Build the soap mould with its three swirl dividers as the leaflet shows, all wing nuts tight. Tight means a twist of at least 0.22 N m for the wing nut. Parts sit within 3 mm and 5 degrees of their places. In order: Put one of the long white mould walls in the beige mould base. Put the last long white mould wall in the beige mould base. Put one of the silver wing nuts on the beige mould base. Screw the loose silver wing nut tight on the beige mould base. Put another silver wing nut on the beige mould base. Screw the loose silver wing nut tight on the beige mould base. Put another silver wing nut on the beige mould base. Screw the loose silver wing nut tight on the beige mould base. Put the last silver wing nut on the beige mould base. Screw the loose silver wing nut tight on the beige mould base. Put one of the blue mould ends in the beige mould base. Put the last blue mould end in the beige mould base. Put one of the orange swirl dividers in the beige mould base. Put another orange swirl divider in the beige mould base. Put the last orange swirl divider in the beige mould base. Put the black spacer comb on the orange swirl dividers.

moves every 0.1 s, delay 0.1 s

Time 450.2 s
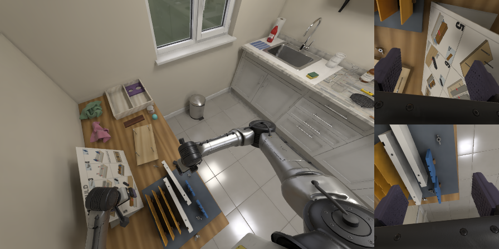C557 R501662294500600500586500552094e579620318 L423677258500600500414500448094e425656181 E469557

hold
R500497500 L500497500
R500491500e500491500 L500491500e500491500
R500482500e500482500 L500482500e500482500
R500476501e500477500 L500476500e500477500
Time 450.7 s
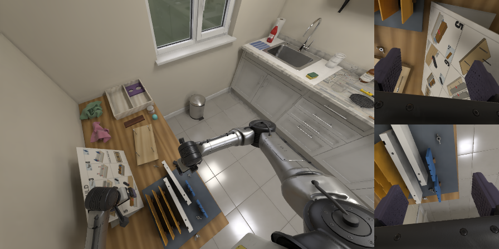C557 R504661290500600500585500553094e582620315 L427675253500600500415500447094e429656176 E469557

R500474500e499477501 L500474500e499478501
R500477500e500478501 L500477500e499479501
R500479500e500479500 L500479500e500479501
R500483500e500480499 L500483500e501479499
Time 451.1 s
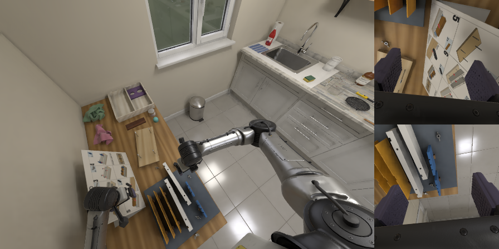C557 R500658290500600500587500550094e579618314 L422673256500600500413500450094e421655179 E469557

R500490500e501486498 L500490500e501484498
hold
hold
hold
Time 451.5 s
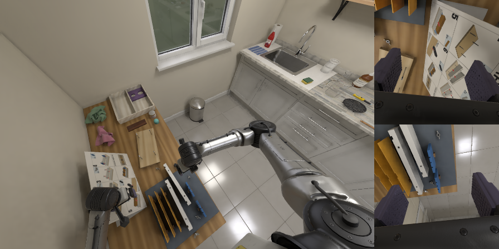C557 R506661291500600500585500553094e583619316 L428676255500600500415500448094e430655177 E469557

hold
hold
B501500497
B502500490
B504500480
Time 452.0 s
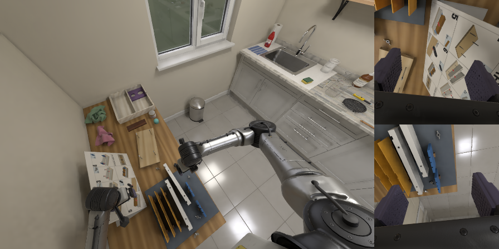C557 R506661291500600500585500552094e583619316 L428676255500600500415500448094e429655177 E469557

B506500470
B508500461
B510501452
B513501444
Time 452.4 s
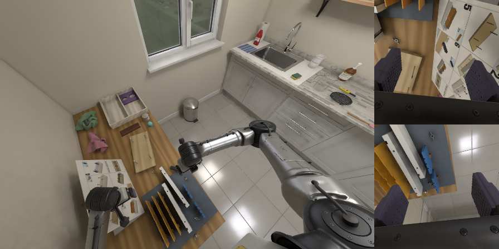C557 R503661291500600500586500550094e581619314 L424676257500600500414500450094e424655179 E469557

B514501437
B515503432
B517504426
B518504422
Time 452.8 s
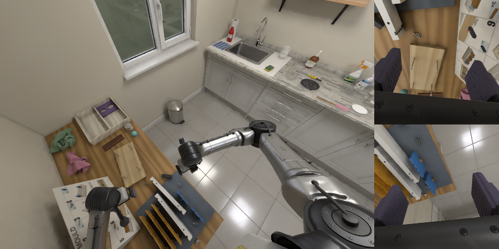C557 R504661298500600500587500549094e582619320 L425676264500600500413500450094e424655186 E469557

B518506419
B518508417
B518508417
B518509417
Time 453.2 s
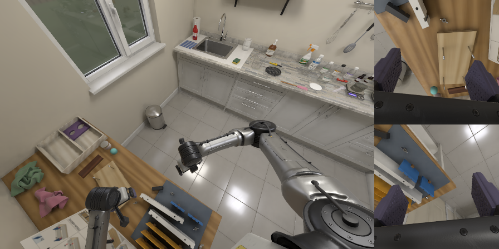C557 R502661291500600500586500551094e583619313 L424676255500600500414500449094e423655181 E469557

B516510419
B515511422
B513511425
B512511430
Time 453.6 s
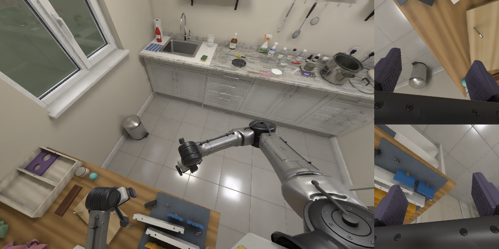C557 R505661293500600500587500549094e583619315 L426676259500600500413500451094e425655182 E469557

B510510437
B508509444
B507508451
B505507459
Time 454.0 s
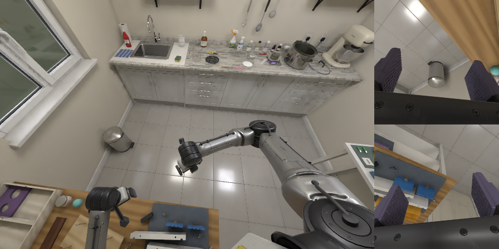C557 R501662293500600500587500550094e580620315 L422677259500600500413500450094e422656181 E469557

B504506468
B503504478
B501502488
hold
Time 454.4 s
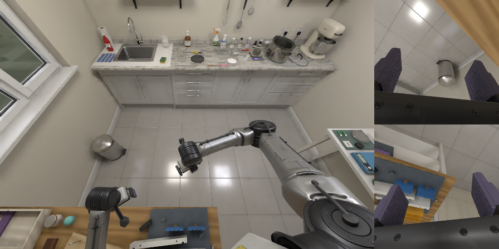C557 R498665291500600500586500552094e576624315 L420680256500600500414500448094e421659178 E469557

hold
hold
hold
L500500500
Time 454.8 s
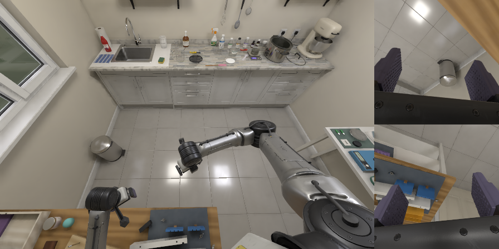C557 R498665291500600500585500552094e575624316 L420680255500600500415500448094e421659177 E469557

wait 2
E505501
E520502
E545505
E576509
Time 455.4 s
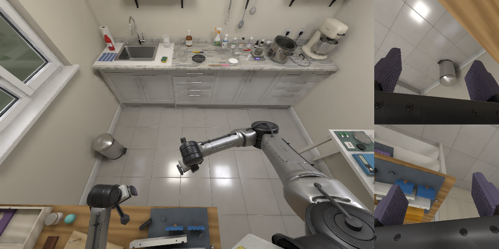C557 R499665291500600500587500550094e577624314 L420680257500600500414500450094e420659179 E470557

E605512
E631515
E650518
E663519
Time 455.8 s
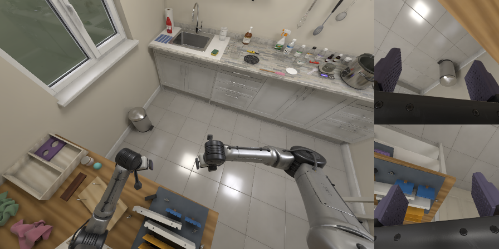C559 R526662284500600500599500513094e607620276 L440677283500600500401500487094e410656211 E497560

E668520
E667520
E658519
E641517
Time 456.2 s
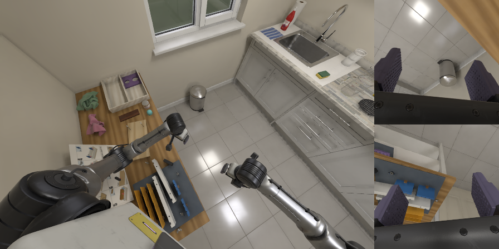C565 R553659257500600500584500446094e609617198 L487674312500600500416500554094e417653277 E537565

E619514
E591510
E559507
hold
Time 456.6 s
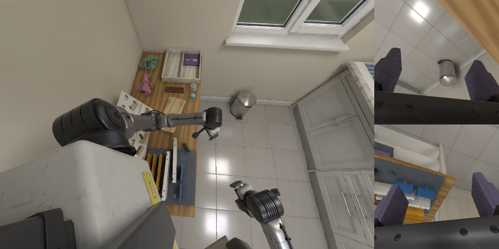C568 R558659229500600500544500410094e576617149 L530674310500600500456500590094e452653316 E566568

hold
hold
hold
hold
hold
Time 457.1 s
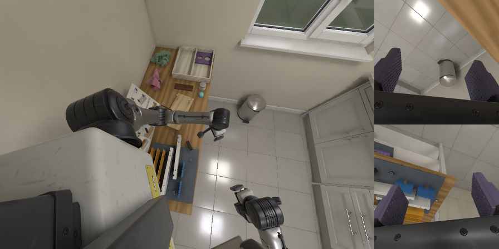C569 R557659223500600500534500406094e566617142 L537674307500600500466500594094e461653321 E570569

L499501500500501500460
L495504497500505500460e495496510
L488508494500512500460e489490522
L477515489500523500500e482483533
L467523484500534500500e474483531
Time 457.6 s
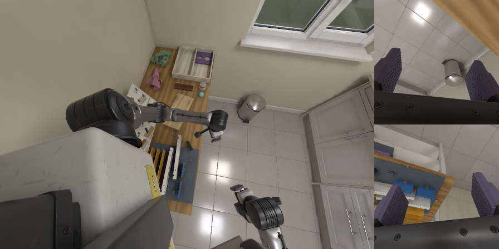C569 R557659223500600500534500406094e566617142 L534676305500600500478500598090e459651325 E570569

L458530479499543500460
L453533476499548500462
L452532476500549500500
L453532476500549500500
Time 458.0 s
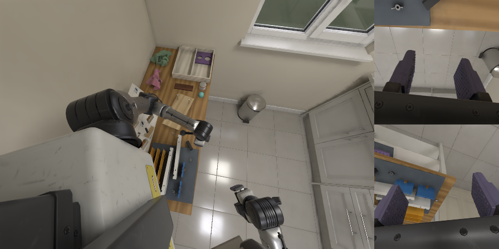C569 R557659223500600500534500406094e566617142 L516689296500600501540499591054e447644336 E570569

L453531476499549500500e478492507
L454530477499548501500
L454529477500547500500
L457529479500545500500
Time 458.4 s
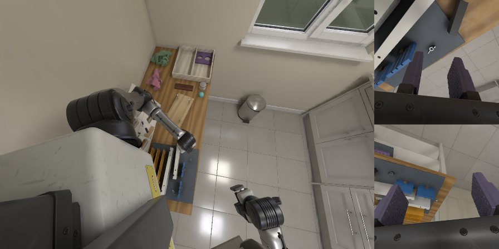C569 R557659223500600500534500406094e566617142 L497702286500600500591500542038e438640340 E570569

L463531482500538500500
L473532486500528500500
L485527492500516500500
L494519497
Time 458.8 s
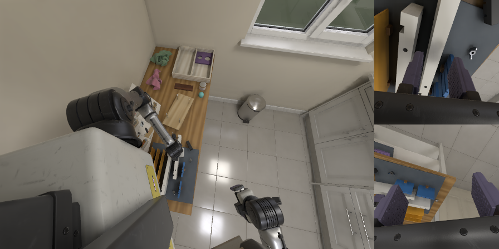C569 R557659223500600500534500406094e566617142 L483714279500600500600500497038e436640340 E570569

L499509500500501500500
L500503499
hold
hold
L501504499500500501500
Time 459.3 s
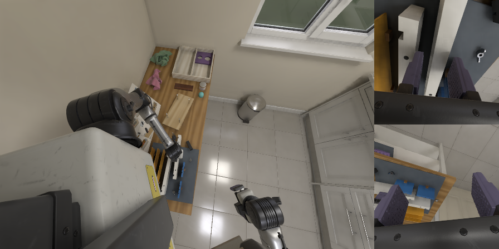C569 R557659223500600500534500406094e566617142 L482719279500600500600500491038e436641338 E570569

L502510497
L502518497
L500523499
L499521500
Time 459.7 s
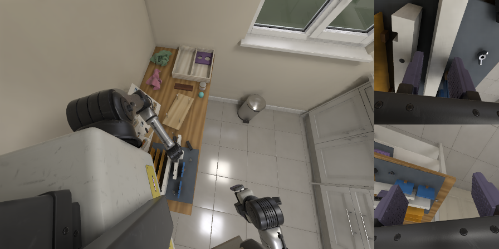C569 R557659223500600500534500406094e566617142 L482723278499600500600501491038e437643336 E570569

L499515500
L500507500
hold
hold
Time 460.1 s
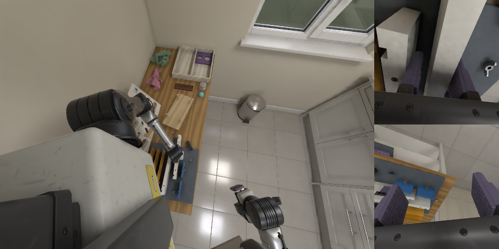C569 R557659223500600500534500406094e566617142 L482730278499600500600501491038e438645334 E570569

L500500500500500500462
hold
hold
hold
hold
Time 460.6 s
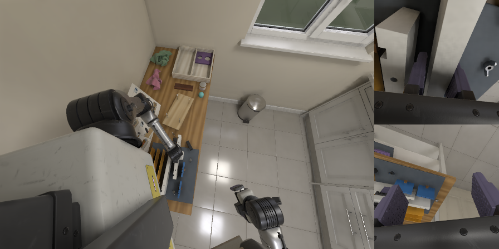C569 R557659223500600500534500406094e566617142 L482730278500600500600501491024e438645334 E570569

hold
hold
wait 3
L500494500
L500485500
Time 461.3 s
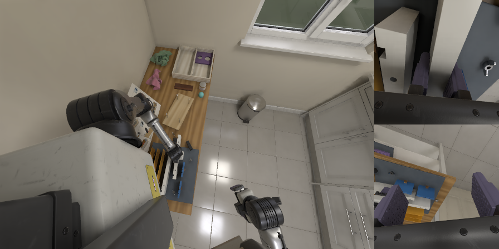C569 R557659223500600500534500406094e566617142 L482730278500600500600500491022e437645334 E570569

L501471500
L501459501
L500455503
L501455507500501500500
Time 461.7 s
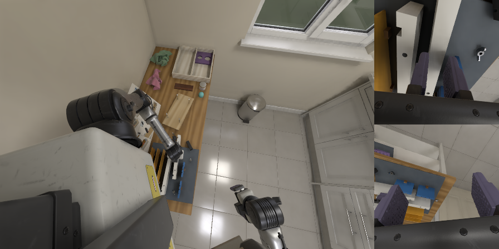C569 R557659223500600500534500406094e566617142 L482719278499600500600501491024e436642338 E570569

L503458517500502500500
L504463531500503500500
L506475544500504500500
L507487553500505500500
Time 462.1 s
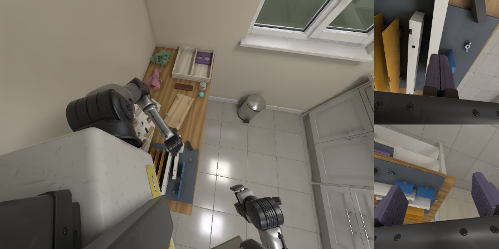C569 R557659223500600500534500406094e566617142 L483699287500600500599500488000e435633347 E570569

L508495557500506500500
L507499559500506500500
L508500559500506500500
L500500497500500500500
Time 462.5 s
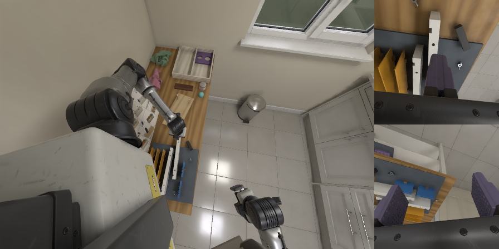C569 R557659223500600500534500406094e566617142 L486697311500600500598500479000e434617360 E570569

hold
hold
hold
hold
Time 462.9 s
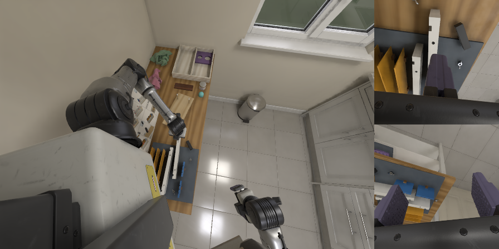C569 R557659223500600500534500406094e566617142 L486697308500600500598500480000e434617360 E570569

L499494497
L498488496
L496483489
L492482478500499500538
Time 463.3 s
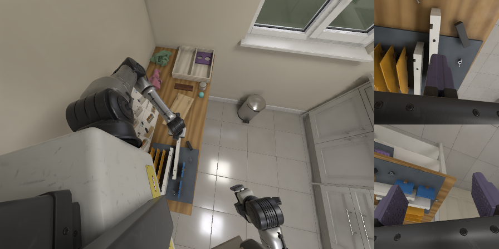C569 R557659223500600500534500406094e566617142 L486695307500600500598500480000e434616360 E570569

L486488464
L482496454500499500500
L481500448
L481500448500499500500
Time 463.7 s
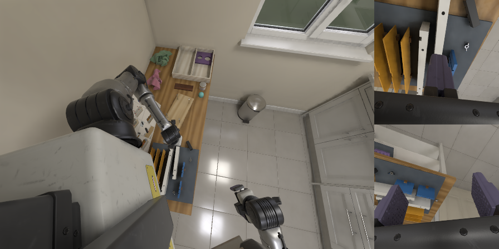C569 R557659223500600500534500406094e566617142 L481690293500600500598500481000e433623356 E570569

L481500449500498500500
L481502449
L482507451
L483514456500499500500
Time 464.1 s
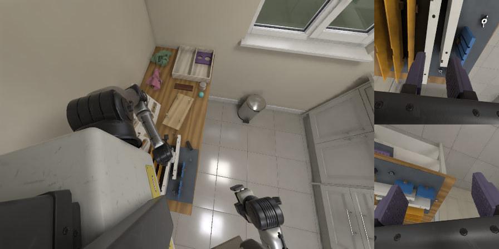C569 R557659223500600500534500406094e566617142 L471690268500600500599500483037e432637342 E570569

L487523466
L491530476
L495534487
L497534493
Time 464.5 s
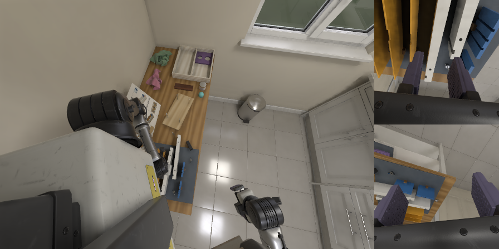C569 R557659223500600500534500406094e566617142 L467699256500600500599500484038e430646328 E570569

L499533498
L500531500
L500525500
L500517500
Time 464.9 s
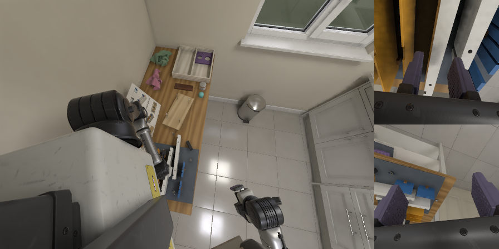C569 R557659223500600500534500406094e566617142 L466713254500600500599500484038e430648325 E570569

L500509500
hold
hold
L500499500
L500500500
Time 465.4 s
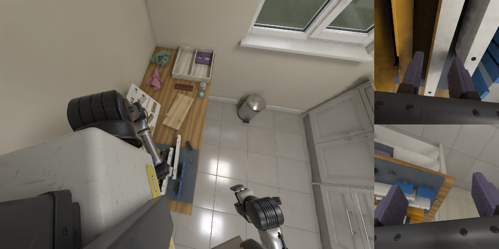C569 R557659223500600500534500406094e566617142 L466718254500600500599500484038e431649324 E570569

L500505501
L500511501
L500518501
L500523500
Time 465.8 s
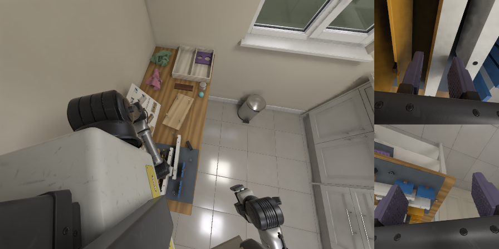C569 R557659223500600500534500406094e566617142 L466721255500600500599500484038e431649324 E570569

L500521500
L500515500
L500508500
hold
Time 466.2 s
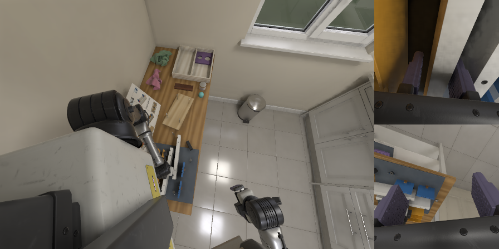C569 R557659223500600500534500406094e566617142 L466729255500600500599500484038e432651321 E570569

hold
L500499500500500500462
hold
hold
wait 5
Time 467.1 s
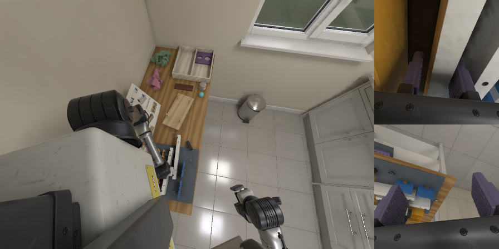C569 R557659223500600500534500406094e566617142 L466729254500600500599500484038e432651321 E570569

hold
hold
hold
hold
